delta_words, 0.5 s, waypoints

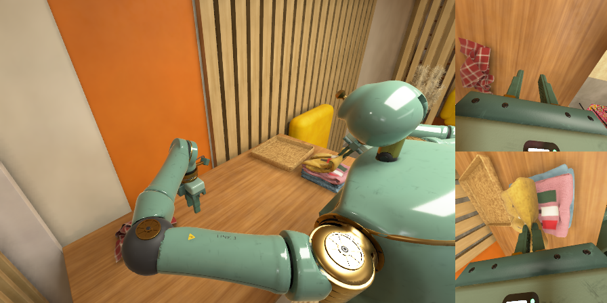R 513 550 862, -35 85 39, 57 52 -64, 6. L -148 505 525, 0 100 0, 66 0 -75, 32. Base. Camera 1477, -3 50 87, 100 6 0

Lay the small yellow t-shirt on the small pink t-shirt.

R right 16 down 49 near 17 tipaway 4 tipleft 3 open 1 L right 0 B500500500
